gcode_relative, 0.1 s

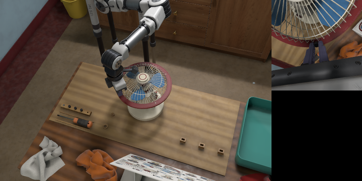R 733 165 221, 0 0 -100, 81 59 0, 11. Base. Camera 1413 462 1297, -54 -17 -83, -19 98 -8

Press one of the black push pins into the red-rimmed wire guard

G91 G1 X0.0 Y0.0 Z0.0 A0.0 B0.0 C0.0 S0.3
